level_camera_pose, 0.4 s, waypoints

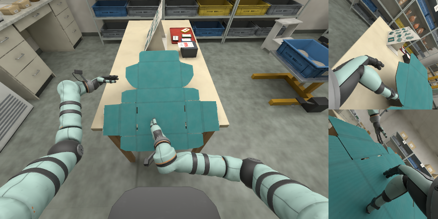R -40 550 277, -4 87 49, -30 -48 83, 81, tips 13 -11 103, 18 89 104, 3 90 105. L -258 436 518, 98 8 19, 21 -42 -88, 75, tips 12 5 104, 18 -83 106, 4 -83 105. Base. Head 0 45. Camera 1334, 0 81 59, 100 0 0
R490638319496587549470452583081t500500500i500500500m500500500 L435609379598508519521458412075t500500500i500500500m500500500 B500500500 E500500

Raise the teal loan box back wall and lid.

R490638319496585552470449581081t500501500 L450609381598508519521458412058t501485501i500509501m500505500
